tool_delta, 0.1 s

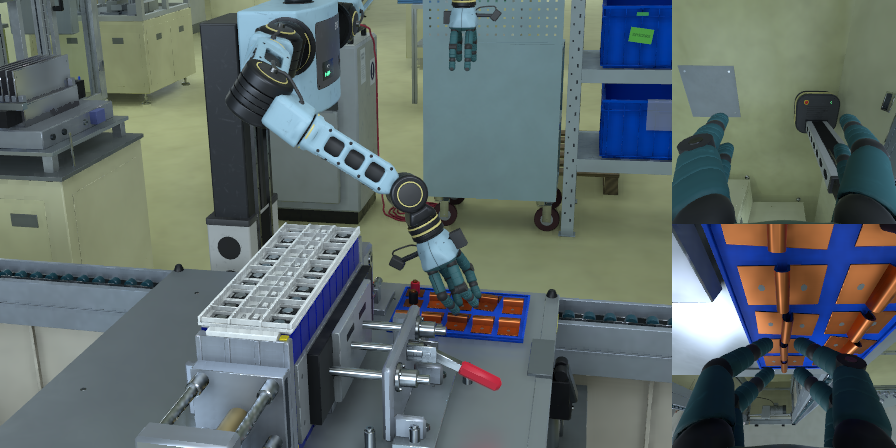R 206 682 1531, 45 88 -12, 26 0 97, 21, tips 19 -19 131, 19 18 131, -19 19 131, -19 -19 131. L 304 397 2350, 0 100 0, -25 0 -97, 112, tips 19 66 131, 19 -66 131, -19 -66 131, -19 66 131. Base. Camera 734, -1 33 94, 100 3 0

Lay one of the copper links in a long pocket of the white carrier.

R503503506504500507500t500501500i500500500m500500500r500500500 L500500500 B500500500
